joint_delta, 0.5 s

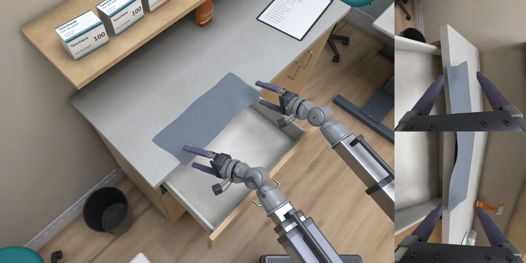R joints -31 130 131 29 -27 58, 770 326 938, 65 65 -40, 28 29 92, 80. L joints 31 7 16 -49 -38 -41, 516 581 938, 44 80 -40, 29 30 91, 80. Torso joints 545. Camera 130 550 1865, 46 1 -89, 0 -100 -1

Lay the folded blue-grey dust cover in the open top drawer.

R495507507438456556500 L505508508563466433500 T501
